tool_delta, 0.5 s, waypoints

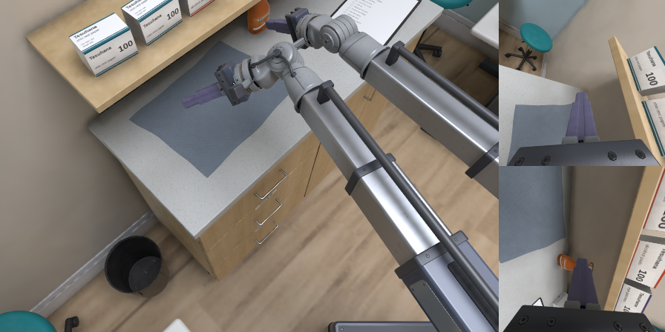R 48 690 763, -54 50 68, -35 -87 35, 0. L -143 688 521, -87 49 -3, -45 -77 45, 0. Camera 1865, -1 89 46, 100 1 0

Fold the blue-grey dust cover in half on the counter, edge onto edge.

R506386565502500500501 L447399565502499500500
